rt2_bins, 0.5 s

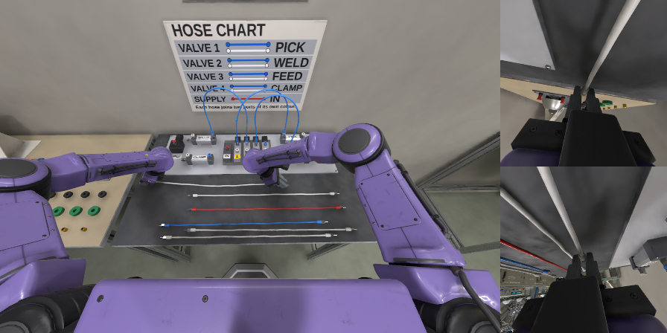R 494 -146 39, -2 -63 -77, 100 -4 1, 13. L 504 474 38, -3 68 -74, -100 -4 0, 13. Base. Head 0 54. Camera 125 1 684, 58 0 -81, 0 -100 0

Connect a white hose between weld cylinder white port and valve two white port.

0 138 130 179 196 123 104 255 136 123 179 83 125 164 255 128 128 128 128 128
